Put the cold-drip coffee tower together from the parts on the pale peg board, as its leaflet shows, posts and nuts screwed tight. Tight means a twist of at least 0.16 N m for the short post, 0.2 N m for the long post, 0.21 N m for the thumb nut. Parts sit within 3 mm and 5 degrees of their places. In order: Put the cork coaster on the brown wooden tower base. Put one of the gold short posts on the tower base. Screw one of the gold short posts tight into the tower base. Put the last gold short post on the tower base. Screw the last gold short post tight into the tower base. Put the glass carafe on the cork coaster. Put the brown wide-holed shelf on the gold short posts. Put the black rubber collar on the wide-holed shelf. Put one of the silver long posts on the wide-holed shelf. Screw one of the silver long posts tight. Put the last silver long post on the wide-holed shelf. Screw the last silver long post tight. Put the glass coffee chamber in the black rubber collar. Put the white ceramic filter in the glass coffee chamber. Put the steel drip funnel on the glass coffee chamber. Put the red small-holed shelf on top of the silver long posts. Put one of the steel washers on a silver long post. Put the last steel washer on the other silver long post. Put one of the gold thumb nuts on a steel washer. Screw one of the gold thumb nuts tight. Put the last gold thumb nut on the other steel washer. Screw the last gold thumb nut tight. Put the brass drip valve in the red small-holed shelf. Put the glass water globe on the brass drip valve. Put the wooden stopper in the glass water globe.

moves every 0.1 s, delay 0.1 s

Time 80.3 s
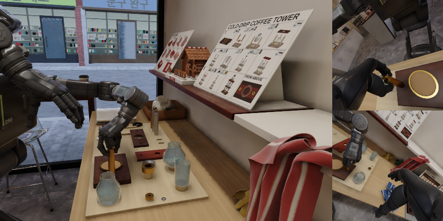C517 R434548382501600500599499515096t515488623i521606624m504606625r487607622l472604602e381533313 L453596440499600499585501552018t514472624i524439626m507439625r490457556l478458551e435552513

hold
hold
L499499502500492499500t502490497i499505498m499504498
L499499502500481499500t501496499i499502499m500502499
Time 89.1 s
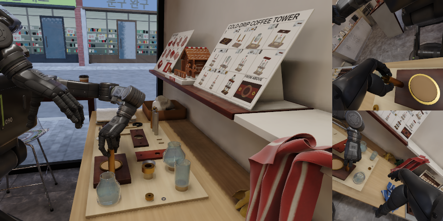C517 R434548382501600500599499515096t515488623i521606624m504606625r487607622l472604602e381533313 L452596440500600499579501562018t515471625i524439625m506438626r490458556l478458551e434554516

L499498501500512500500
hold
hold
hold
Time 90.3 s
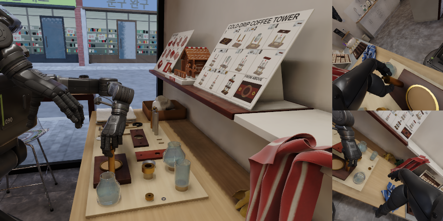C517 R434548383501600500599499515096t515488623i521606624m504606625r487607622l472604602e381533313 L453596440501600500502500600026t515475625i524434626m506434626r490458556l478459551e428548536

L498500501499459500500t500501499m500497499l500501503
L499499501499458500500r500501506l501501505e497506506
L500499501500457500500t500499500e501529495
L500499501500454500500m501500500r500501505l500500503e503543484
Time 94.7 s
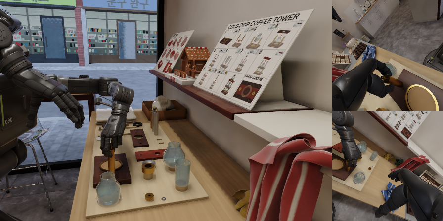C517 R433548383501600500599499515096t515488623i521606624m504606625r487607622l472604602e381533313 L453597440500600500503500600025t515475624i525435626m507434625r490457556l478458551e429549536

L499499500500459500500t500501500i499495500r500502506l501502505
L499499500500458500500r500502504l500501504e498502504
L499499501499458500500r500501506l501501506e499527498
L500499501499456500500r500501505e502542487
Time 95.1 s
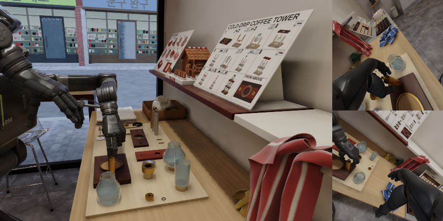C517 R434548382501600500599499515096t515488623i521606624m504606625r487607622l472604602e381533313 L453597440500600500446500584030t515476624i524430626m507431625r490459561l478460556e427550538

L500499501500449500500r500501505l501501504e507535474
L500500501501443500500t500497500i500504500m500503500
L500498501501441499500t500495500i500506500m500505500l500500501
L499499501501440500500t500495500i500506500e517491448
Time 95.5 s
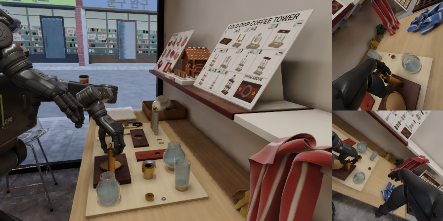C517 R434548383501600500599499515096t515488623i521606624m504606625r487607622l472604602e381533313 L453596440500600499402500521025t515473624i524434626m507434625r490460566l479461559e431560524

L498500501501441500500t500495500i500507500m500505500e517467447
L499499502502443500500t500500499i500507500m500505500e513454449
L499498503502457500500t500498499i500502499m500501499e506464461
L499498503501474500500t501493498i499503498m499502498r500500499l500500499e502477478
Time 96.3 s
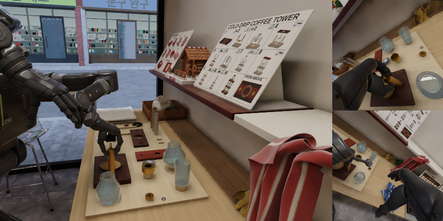C517 R433548382501600500599499515096t515488623i521606624m504606625r487607622l472604602e381533313 L453597440500600501409500459018t516471624i524437626m506438624r491460563l479461557e436537508

L500499501500559500500t500489497m500503499l500500498
L500499501500560500500i499507498r500500497l500500498
L499499501500558500500r500500497l500500498
L499499501499554500500l500499498e485503539
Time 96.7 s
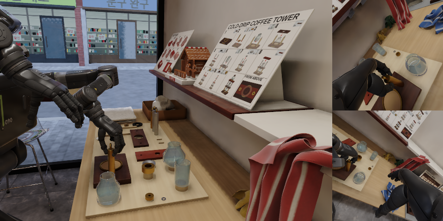C517 R433548383501600500599499515096t515488623i521606624m504606625r487607622l472604602e381533313 L453597440500600501409499541018t516470624i524437626m506438624r491460560l479460554e431537529

L499499501499549500500i498507498r499499498l500499498
L499499501499543499500
L499499501499539499500
L499499501499539500500t499490497r500499499l500499499
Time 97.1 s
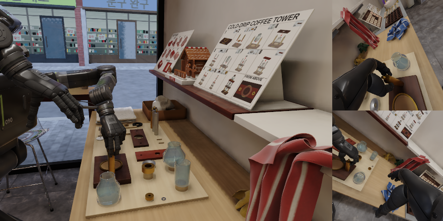C517 R434548382501600500599499515096t515488623i521606624m504606625r487607622l472604602e381533313 L453597440501600501452499588018t516470624i524437626m506437624r490459558l479459552e427537538

L499499501499538500500
L499499501499537500500e503526496
L499499500499540500500r500499499e506543487
L499499501500547500500e509545474
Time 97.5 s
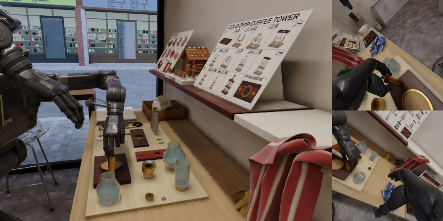C517 R434548383501600500599499515096t515488623i521606624m504606625r487607622l472604602e381533313 L453597440500600500506500600018t515470624i524437626m506437624r490459557l478458551e429548536

L499499501500553500500
L499499501500557500500
L499499501500554500500e514498453
L498499501500540500500e510491464
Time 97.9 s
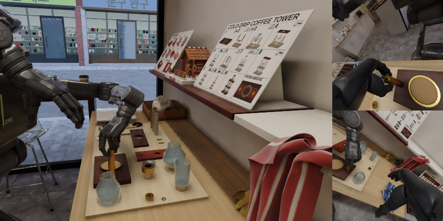C517 R434548382501600500599499515096t515488623i521606624m504606625r487607622l472604602e381533313 L453597440499600499575501566018t514471624i524438626m506437624r490458556l478458551e434555518

L498499501500523499500
L499498501500510499500
hold
hold
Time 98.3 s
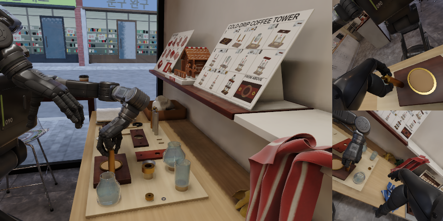C517 R434548383501600500599499515096t515488623i521606624m504606625r487607622l472604602e381533313 L453597440499600499587501549018t514471624i524438625m506437624r490458556l478458551e435553513

L499499501501493500500m500502499r500499499
L499499501501482500500t501495499i500502499m500501500r500499500
L499499501500465499500t501500500i500499500m500499500r500501500e493500533
L499499501500451499500t501501500r500501500
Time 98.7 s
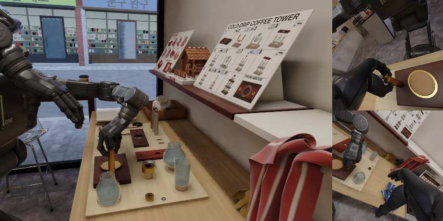C517 R434548382501600500599499515096t515488623i521606624m504606625r487607622l472604602e381533313 L453597440500600500571500570020t513472624i524438625m506437625r490458556l478458551e434553520

L499499501500446500500t501502500i500498500m500498500
L500499501499448500500t500502500i500498500m500498500e486485539
L500498501499452499500t500503500i500496500m500497500
L500498501499457499500t500502500
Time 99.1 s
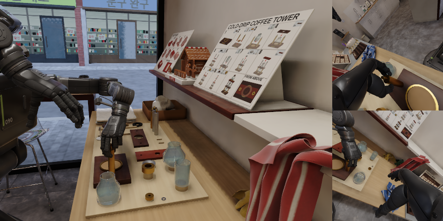C517 R434548383501600500599499515096t515488623i521606624m504606625r487607622l472604602e381533313 L453597440500600501503499600025t514474624i524435625m506434625r490458556l478458551e429548536

L499500500499460500500i500496500m500498500r500500502l500501501
L499499500499460500500t501500500m500498500l500501503e497501506
L499499501500458500500t501500500r500501506l500501503e500524498
L500499501500456500500r500501504l501501506e502541488
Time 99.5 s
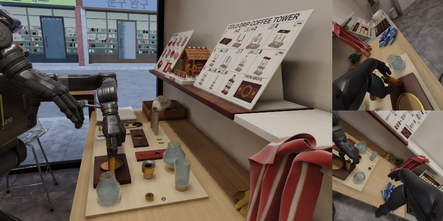C517 R434548382501600500599499515096t515488623i521606624m504606625r487607622l472604602e381533313 L453597440500600500447500585029t514475624i524431626m506431625r490459559l478460554e427549538

L500499501500450500500e507537475
L500499501500444499500t500499501i500503500m500501501r500500505l501501504
L500499501501441499500t500496501i500505500m500504501
L499498500501441500500t500495500i500506500m500505500e517492448
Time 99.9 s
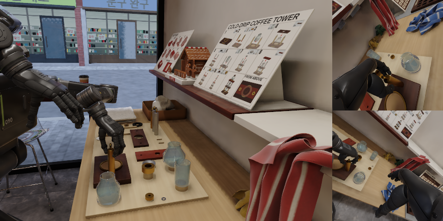C517 R434548383501600500599499515096t515488623i521606624m504606625r487607622l472604602e381533313 L453597440500600500403500523026t515474625i524433626m506432626r491460565l479461559e431560525

L498499501501440500500t500494500i500506500m500506500e516470447
L499499502501442500500t500499500i500506500m500506500e513454449
L499498502502455500500t501498500i500501500m500501500e507461460
L499499502502472500500t502493498i499502499m500502498r500500499e503476476
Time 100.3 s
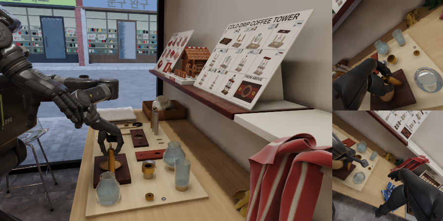C517 R434548382501600500599499515096t515488623i521606624m504606625r487607622l472604602e381533313 L453597440500600500415500447020t514473625i524438626m506437626r490460566l479461559e436546506

L499498502501493500500t502488496i499503498m500503497r500500497l500500498e500480491
L499499502501511500500t502487496i499505498m500505497e499477506
L500498502500532500500r500500497l501500497e496472522
L500498502500549501500r500500497
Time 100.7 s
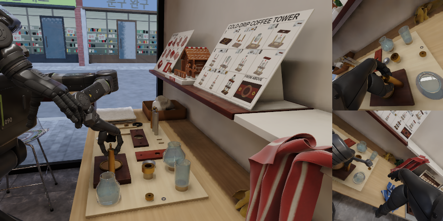C517 R433548382501600500599499515096t515488623i521606624m504606625r487607622l472604602e381533313 L453597440501600501409501458018t515471624i524438625m507437624r491460563l479461557e436536507

L500498502500558501500t500488497m500504499l501499497
L500498501500559500500r499500497
L500498501499558499500
L499498501499555499500r500500497l500500498
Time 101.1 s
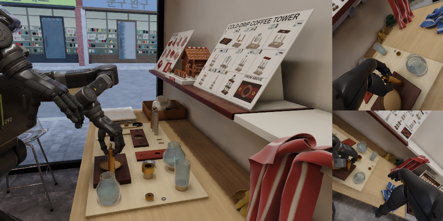C517 R434548383501600500599499515096t515488623i521606624m504606625r487607622l472604602e381533313 L453597440500600501408500539018t516471624i524438625m507437625r490460560l479460554e431536528

L499498501499549499500
L500498501499543500500
L500498501499539500500t499489497i499507498r499499498l500499499
L499498501499537500500
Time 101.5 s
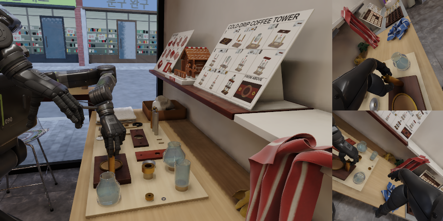C517 R434548382501600500599499515096t515488623i521606624m504606625r487607622l472604602e381533313 L453597440500600501450499587018t516470624i524437625m507437625r490460558l479460552e427537538

L499498500499537500500
L499498500499537500500r500498499l500499499e504522495
L499498500499539499500e506539489
L499499501500545500500e508546478
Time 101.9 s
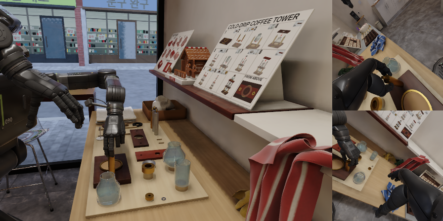C517 R434548383501600500599499515096t515488623i521606624m504606625r487607622l472604602e381533313 L453597440500600500503500600018t515470624i524438625m507437625r490458556l478458551e429546536

L499499501500552500500
L499499501500556500500
L498499501500556500500
L498499501500543500500
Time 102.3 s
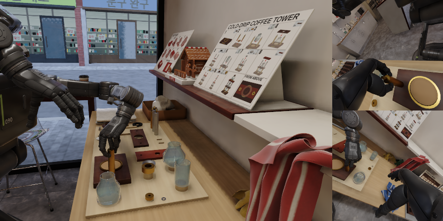C517 R434548382501600500599499515096t515488623i521606624m504606625r487607622l472604602e381533313 L453597440500600500573500569018t515470624i524438625m507437625r490457556l478458551e434555519

L498498501500527500500e506491475
L498498501500513499500i499504499
hold
hold
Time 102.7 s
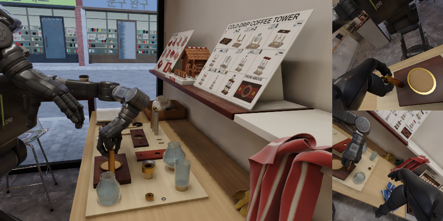C517 R434548383501600500599499515096t515488623i521606624m504606625r487607622l472604602e381533313 L453597440500600499588501548018t514471624i524438625m507437625r490457556l478458551e435553513

hold
L499499501501492500500t500491498i499503499m500503499
L499499501501481500500t500497500i500501500m500501500
L499499501500464499500t500501500i500499500m500499500e493499534
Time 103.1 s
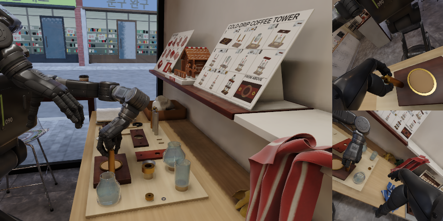C517 R434548382501600500599499515096t515488623i521606624m504606625r487607622l472604602e381533313 L452597440499600500581501559019t514472625i524438625m507437625r490457556l478458551e435553516

L500499501500450499500t501501500i500498500m500499500
L500499502500446499500t501501500i500498500m500498500
L499499501499448499500t501502500i500497500m500498500e487485538
L499499501499453500500t500504500i500495500m500496500r500501501l500501501
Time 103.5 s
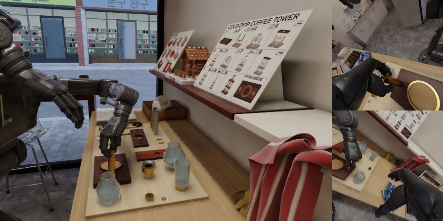C517 R433548383501600500599499515096t515488623i521606624m504606625r487607622l472604602e381533313 L453597440500600501521499598023t514473625i524435625m507434625r490457556l478458551e430550533

L500499501499456500500t501503500m500496500r500503503e491477521
L499499500499460499500r500502506l501502505
L498499500499460499500l501501504e497502506
L499499501499459500500r500500503e500528498
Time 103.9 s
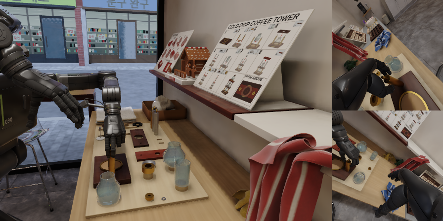C517 R433548382501600500599499515096t515488623i521606624m504606625r487607622l472604602e381533313 L452597440501600500461500592030t515476625i524431625m507431625r490460561l479460555e427545539

L500499501500456500500r500500502l501501503e502544489
L501498501500450500500r500500502e507536475
L500499501500443500500t500496500i500502500m499503500r500500504l500500503
L500499500501441499500t500494500i500505500m499505500l500500502
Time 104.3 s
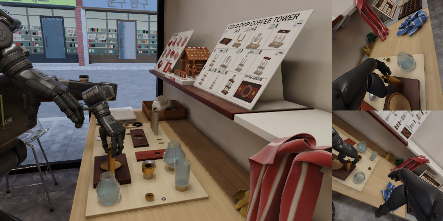C517 R434548383501600500599499515096t515488623i521606624m504606625r487607622l472604602e381533313 L453597440500600499410500543029t515475625i524432625m507431625r490460564l479461558e430558530

L499499500501441500500t500494500i500505500m500505500e516498447
L498500501501441500500t500499500i500505500m500505500e515477447
L499499502501443500500i500505500m500505500e513459449
L500498502502455500500i499506500m500501500e508463460
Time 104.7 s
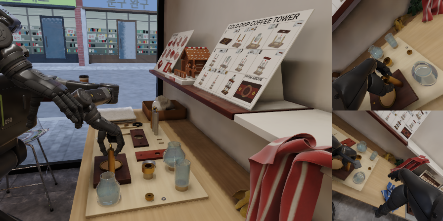C517 R434548382501600500599499515096t515488623i521606624m504606625r487607622l472604602e381533313 L453597440500600499408500461021t515473625i524438626m506437626r490460566l479461559e436551509

L499498502502472500500t501495499i499501500m500502499e503476474
L498498502501492500500t501489497i499501499m500503498r500500498l500500499e500481491
L498498502500511500500t501486497i499503498m500505498r500500497l500500497
L499499502500532500500t501490497m500504498r500500497l501500497
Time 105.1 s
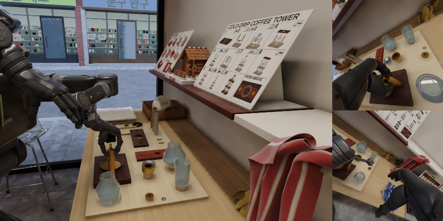C517 R434548382501600500599499515096t515488623i521606624m504606625r487607622l472604602e381533313 L453597440501600500416501446019t515471624i524438626m506437625r490460565l479461558e436542505

L500499501500549500500r500500497e495488540
L500498501500558500500t499489497i499505498m500505498r500500497l501499497
L499498501500559500500t499488497r500500497
L499498501500557500500r500500497l500500498e485498548
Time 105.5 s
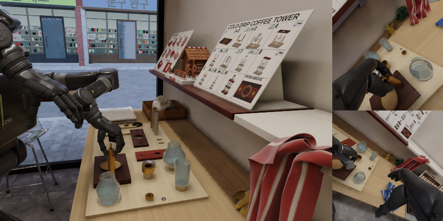C517 R433548383501600500599499515096t515488623i521606624m504606625r487607622l472604602e381533313 L453597440500600500402500519018t516471624i524438625m506438625r490460561l479460554e433539524

L499498501500555500500r500500497l500500498
L499498501499549499500i499506499
L499498501499544499500
L499498502499540500500r500499498l500499499
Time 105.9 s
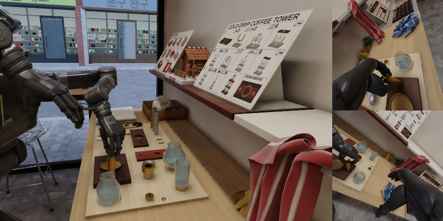C517 R434548383501600500599499515096t515488623i521606624m504606625r487607622l472604602e381533313 L453597440501600501439500579018t516470624i524438626m506437625r491460558l479460553e428539537

L499498501499539500500
L499499501499539500500
L500498501499538500500t499489497r499498499l500499499e503523494
L500498500500540500500e506540485
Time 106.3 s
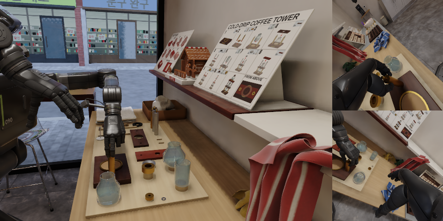C517 R434548382501600500599499515096t515488623i521606624m504606625r487607622l472604602e381533313 L453597440500600500491500600018t515470624i524438626m506437625r490459557l479459551e428544537

L499499501500547500500e509543474
L499499501499553500500
L499499501500557500500
L499499501500554500500e513497453
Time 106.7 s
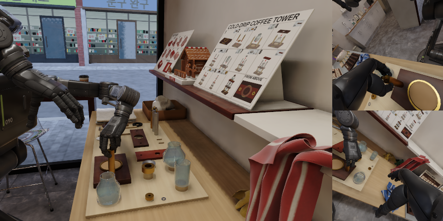C517 R434548383501600500599499515096t515488623i521606624m504606625r487607622l472604602e381533313 L453597440500600499560500580018t515470624i523438626m506437625r490458556l478459551e432556523

L499499500500540500500
L499499500500524500500e505492477
L499499501500511499500
hold
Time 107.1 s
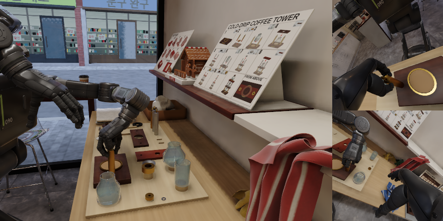C517 R434548383501600500599499515096t515488623i521606624m504606625r487607622l472604602e381533313 L453597440499600499587501549018t515471624i523438626m506437625r490458556l478459551e435554513

hold
L499499500501492500500t499492498i500503499m500503499
L499499500501483500500t500498500i500501500m500501500
L499499501500473500500t500501500i500499500m500499500
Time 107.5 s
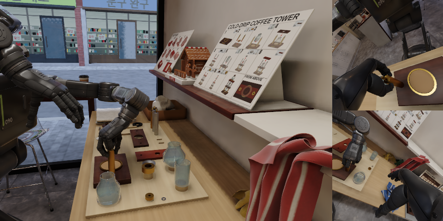C517 R434548383501600500599499515096t515488623i521606624m504606625r487607622l472604602e381533313 L453597440500600500581500559019t514472625i524438626m507437625r490458556l478459551e435554516

L499499501500465499500t501501500i500498500m500499500
L499499501500461500500t501501500i500498500m500498500e490498535
L499499501499461500500t501502500i500497500m500497500
L499498501499468500500t500504500i500494500m500495500r500501502l500501501
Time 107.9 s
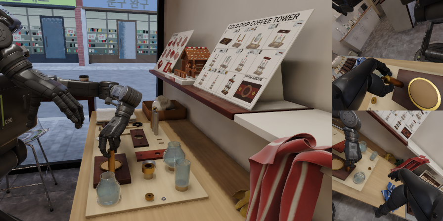C517 R434548383501600500599499515096t515488623i521606624m504606625r487607622l472604602e381533313 L453597440500600500539500592024t515474625i524436626m507435626r490458556l478459551e431554529

L499498501499478500500t500495500i500504500m500504500r500502510l501502509
L500498501499489500500t500493500
hold
Lt500497499m500502499
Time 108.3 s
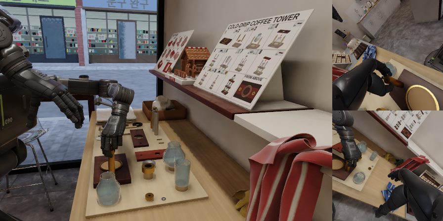C517 R434548382501600500599499515096t515488623i521606624m504606625r487607622l472604602e381533313 L453597440500600499519501598020t515472625i524438626m507437626r490460566l479461560e429553533

L499500501t501488497i499506498m499505498r500500499l500500499
Lt502478493i498511496m499510496r500500497l500500497
L499499501500501500500t503472490i497514495m499513494
L499499501501511500500r500500497l501500497
L499499500500523499500t503473490r500500497e507501483
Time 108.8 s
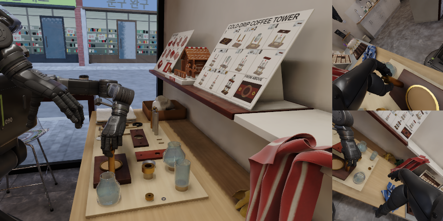C517 R434548383501600500599499515096t515488623i521606624m504606625r487607622l472604602e381533313 L453597440500600500525500597016t515470625i524439626m506438625r490460563l479461557e430554532

L499499500500529500500i498514495l501499498
L499499501500530500500r500500497l500500498
L498499501500530500500
L498499501500530500500t499473490r500499497l500500498
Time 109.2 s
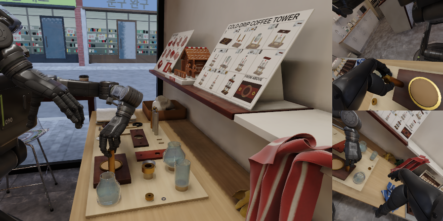C517 R434548382501600500599499515096t515488623i521606624m504606625r487607622l472604602e381533313 L453597440500600499563500577016t519470625i524438626m505439625r490460559l479460554e433555523

L498499501500530500500e507496472
L498499501500528500500t495474490m500510496r500499498l500499498
L498499501500518500500
hold
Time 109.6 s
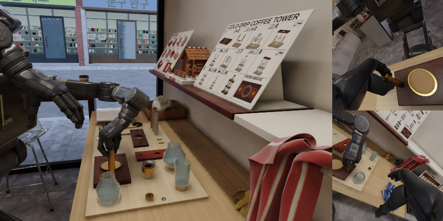C517 R434548382501600500599499515096t515488623i521606624m504606625r487607622l472604602e381533313 L453597440499600499587501550015t521469624i524439626m505440625r490459557l478460552e435554513

Lt491474490r500499499l500499499
hold
L499499501501499500500t495481494i498511497m501507497
L499499501501493500500t497493498i499504499m500503499
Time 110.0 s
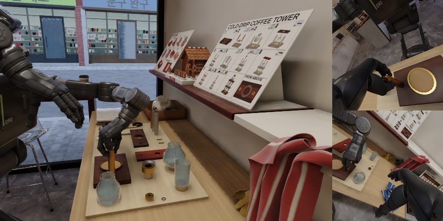C517 R434548383501600500599499515096t515488623i521606624m504606625r487607622l472604602e381533313 L453597440499600499587501549015t521469625i524439626m505440625r490458556l478459551e435554513

L498499501500484499500t500501500i500499500m500499500r500501501l500501501
L499499501500473499500t500501500
L499500501500465500500t501501500i500498500m500498500e492500532
L500499501499460500500t501501500i500497500m500498500
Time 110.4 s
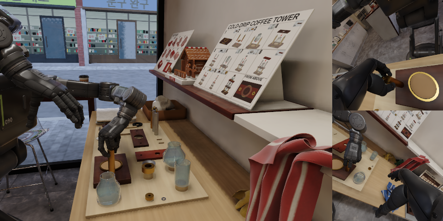C517 R434548383501600500599499515096t515488623i521606624m504606625r487607622l472604602e381533313 L452597440500600500564500577020t521472625i524437626m505438625r490459557l478459552e433554522

L499498501499461500500t500504500i500493500m500494500r500500501l501500501
L499499501499469500500t497504500m501494500r500500503
L499499501499478500500t494495499i500505499m502503500r500501509l501501507
L499498501499488500500t495492499i500507499m501504500e497494509
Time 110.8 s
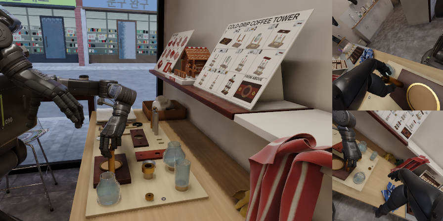C517 R433548383501600500599499515096t515488623i521606624m504606625r487607622l472604602e381533313 L452597440500600499523501597026t518474625i524433626m506433625r490460561l479460554e429553533

Li500506500m501505500l500501505
Lt499500500i500504500m500501500
Lt500493498i499502499m500504498r500499500
Lt501480494i498507497m499509496r500500498l500500498
Lt502469488i497512495m499514494r500500497l501500497
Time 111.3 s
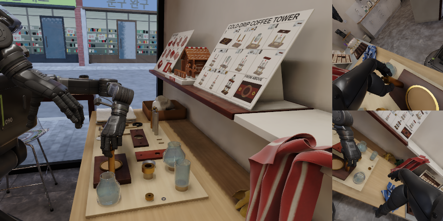C517 R434548382501600500599499515096t515488623i521606624m504606625r487607622l472604602e381533313 L452597440500600499519501598019t516471625i524438625m506437625r490460566l479461559e429552534

Lt503468487i498514495m499514494r500500497
L500499500500502500500i498515495m500515494r500500497l501499497
L500499500500512499500r500500497
L500499500500523499500t502469487r500500497l500500498
